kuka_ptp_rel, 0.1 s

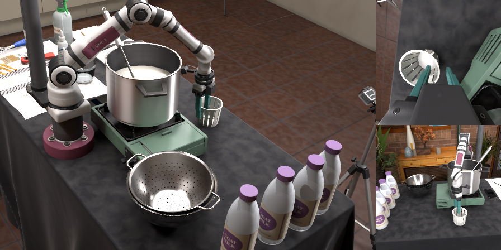R joints 21 46 87 -8 50 37, 454 -164 69, 10 2 -100, -96 -26 -10, 40. Camera -521 -1207 1044, 53 61 -59, 79 -61 7

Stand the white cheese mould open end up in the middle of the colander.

GRIP(0.0)
